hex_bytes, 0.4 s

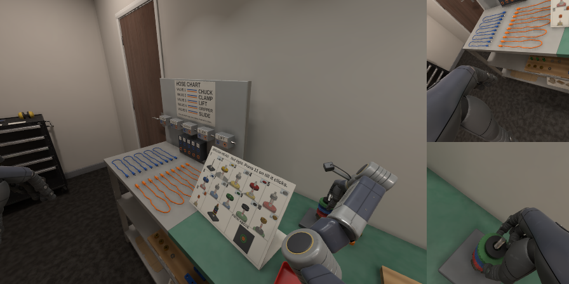R 450 465 542, -22 97 13, 53 0 85, 33, tips 15 14 124, 15 79 125, 7 44 69, -10 40 61, -21 40 56. L -376 263 268, 0 100 0, 9 0 -100, 96, tips 15 12 123, 21 -106 124, 4 -106 125, -13 -107 122, -28 -104 102. Base. Camera 595, 0 37 93, 100 0 0

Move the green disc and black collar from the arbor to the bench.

823803786800800800D138008008008008008008008017D580280E7CE7F87FF7E3800800800800800800000800800800800800800800800800800800800800800800800800800
